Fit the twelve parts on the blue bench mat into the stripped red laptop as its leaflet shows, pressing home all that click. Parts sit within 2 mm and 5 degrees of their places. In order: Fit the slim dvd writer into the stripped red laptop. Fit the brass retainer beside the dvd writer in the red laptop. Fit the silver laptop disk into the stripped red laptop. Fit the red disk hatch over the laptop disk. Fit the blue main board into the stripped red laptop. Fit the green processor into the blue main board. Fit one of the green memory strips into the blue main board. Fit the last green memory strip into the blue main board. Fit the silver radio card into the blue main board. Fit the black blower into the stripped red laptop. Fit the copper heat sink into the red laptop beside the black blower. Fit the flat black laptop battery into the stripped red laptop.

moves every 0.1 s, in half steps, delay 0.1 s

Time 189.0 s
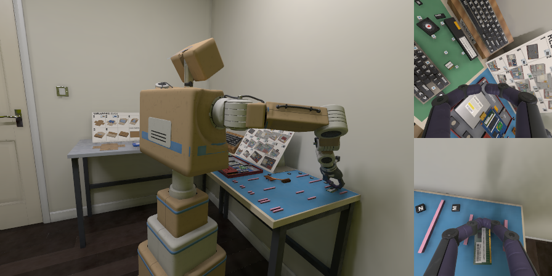C510 R663594468555575536554500416000t500494645i500503646e601512404 L518548596557577528582444487004t500511630i500490631e424483580

R477494484t500522487i500466476
R480490486t500525484i500463471
R489476491t500528482i500460468
R497462497
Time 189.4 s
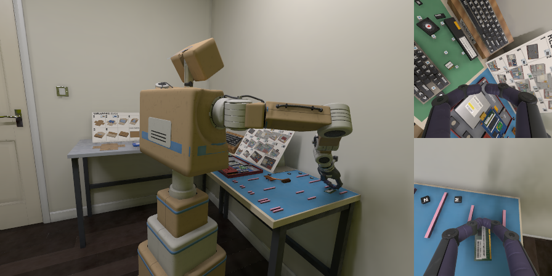C510 R659593466555575536554500416000t500494645i500503646e601511398 L518548596557577528582444487004t500511630i500490631e424483580

R502462501
R502472501
R500484500
hold
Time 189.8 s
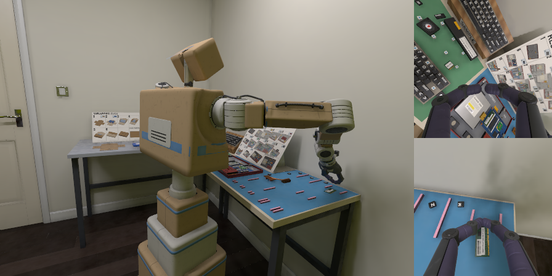C510 R660586466555575536554500416000t500494645i500503646e601507397 L518548596557577528582444487004t500511630i500490631e424483580

hold
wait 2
R497492497e501490508
R497488497e501490506
R498486499
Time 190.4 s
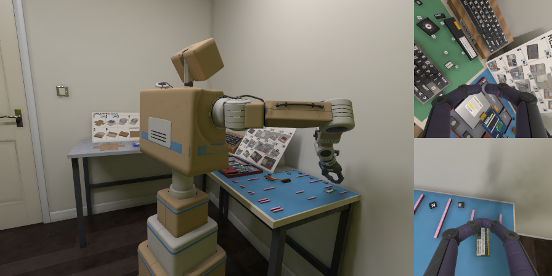C510 R660586466555575536554500416000t500494645i500503646e601506397 L519548596557577528582444487004t500511630i500490631e424483580

R498488499
hold
R498496499
hold
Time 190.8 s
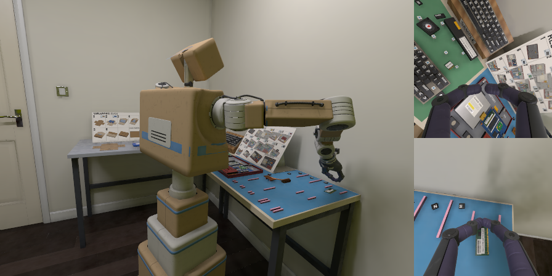C510 R660584466555575536554501416000t500494645i500503646e601505396 L518548596557577528582444487004t500511630i500490631e424483580

hold
Rt500523485i500464474
Rt500515492i500475485
Rt500488505i500504502
Rt500454507i500544507
Rt500439502i500566502
Rt500453499i500554500
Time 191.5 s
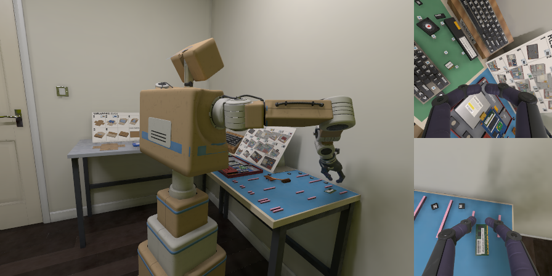C510 R660584466555575536554500416041t500466653i500524653e601505397 L518548596557577528582444487004t500511630i500490631e424483580

Rt500473494i500535494
Ri500517495
Rt500493497
R496496499499500502500t500502499i500498498
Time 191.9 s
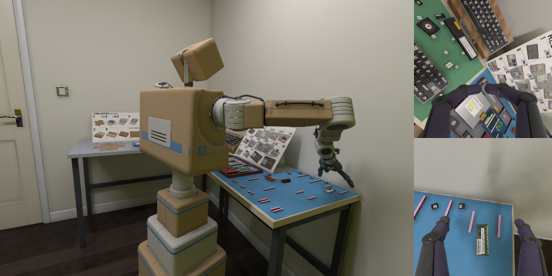C510 R660584466555575536554500416126t500428647i500571648e601505397 L518548596557577528582444487004t500511630i500490631e424483580

R493498496495500506500t500514499i500490499
R487502494490498515500i500490499
R482506488480498530500t500511499i500490499
R480508483471496541500t500506500i500489500
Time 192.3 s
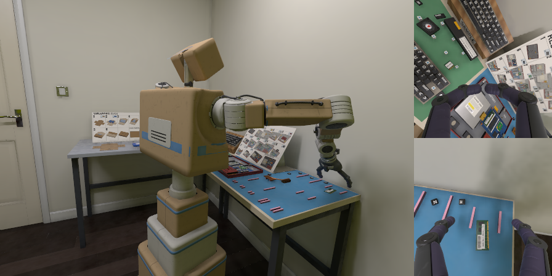C510 R658585465548581532555500416106t500440646i500562647e601504398 L518548596557577528582444487004t500511630i500490631e424483580

R479508485469496544500t500504500i500488500
R477508487472498540500t500504500i500488500
R480504489480498530500t500505500i500489498
R485502493488498518500t500507500i500488492
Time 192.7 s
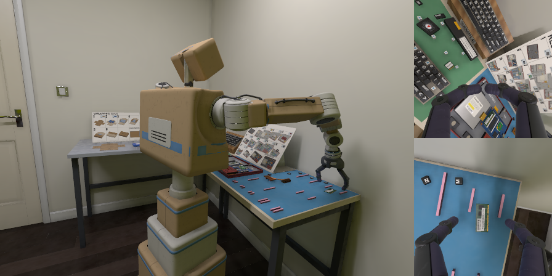C510 R654588462521597515557500418086t500446646i500548647e601502415 L519548596557577528582445487004t500511630i500490631e425483580

R491502495495500509500t500508500i500488487
R494502495t500508497i500488486
R495502496t500508494i500489491
R497502497t500508491i500496496
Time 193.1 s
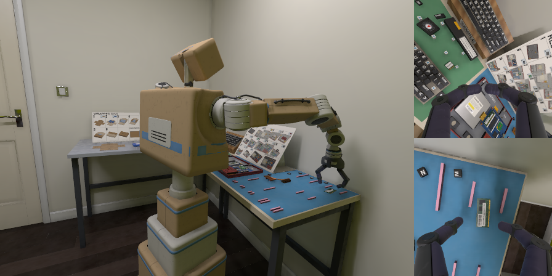C510 R653589461515598511557501418059t500456645i500532633e600503422 L518548596557577528582444487004t500511630i500490631e424483580

Rt500511489i500497499
R497500497t500511490i500498500
R497500497t500509493
R497500497t500504500i500497499
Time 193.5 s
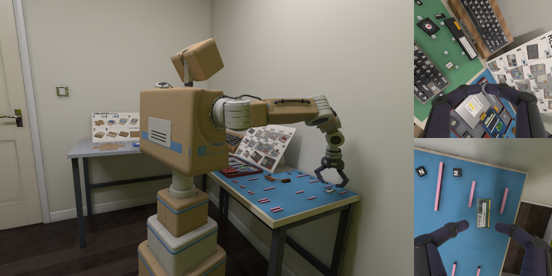C510 R653590461515598511557501418042t500469632i500528631e600504422 L518548596557577528582444487004t500511630i500490631e424483580

Rt500502503i500487495
Rt500497500i500499500
Rt500501497i500503501
hold
